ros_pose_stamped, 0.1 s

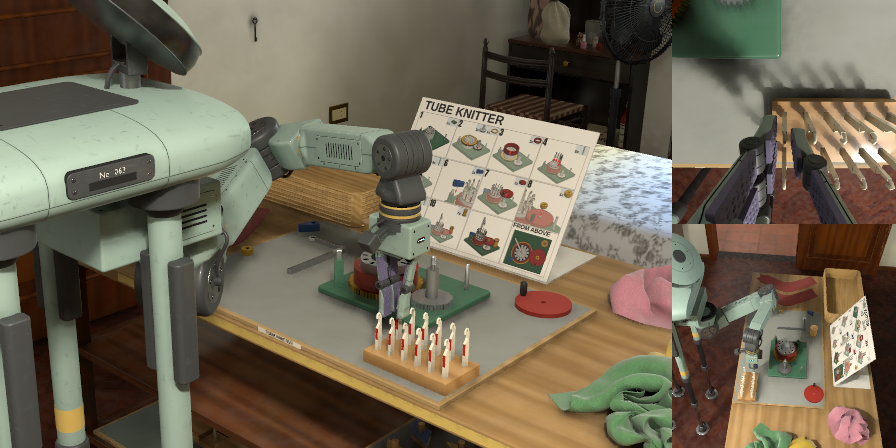R 494 -200 90, 0 0 -100, 1 -100 0, 13. Base. Camera -648 -1124 763, 69 64 -34, 68 -73 1
pose: {position: {x: 0.4941, y: -0.1998, z: 0.0904}, orientation: {x: 1.000, y: 0.005, z: 0.002, w: 0.000}}
gripper: {position: 0.0131}
base: {forward: 0.0000, left: 0.0000, turn_left: 0.000}

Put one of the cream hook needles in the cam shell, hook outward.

pose: {position: {x: 0.4941, y: -0.1998, z: 0.0774}, orientation: {x: 1.000, y: 0.006, z: 0.001, w: 0.002}}
base: {forward: -0.0001, left: 0.0001, turn_left: 0.000}
